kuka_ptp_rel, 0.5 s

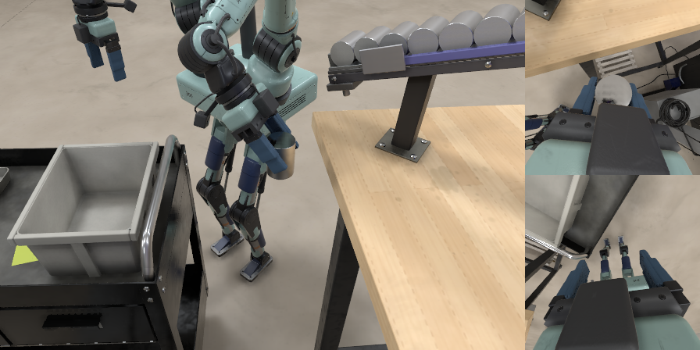R joints -33 20 -2 95 -20 72 37, 362 -34 1061, 0 0 -100, 0 -100 0, 94. L joints 3 14 -16 91 -55 76 111, 328 504 1062, -23 59 -77, 93 37 0, 55. Torso joints 334. Camera 752 856 1493, -55 -52 -66, -69 73 0

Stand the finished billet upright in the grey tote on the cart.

R: PTP_REL {A1 0.02, A2 0.02, A3 -0.01, A4 0.12, A5 0.02, A6 -0.10, A7 0.02}
L: PTP_REL {A1 -6.33, A2 5.52, A3 6.43, A4 -0.85, A5 -4.00, A6 -3.59, A7 -4.22}
L: GRIP(44.8)
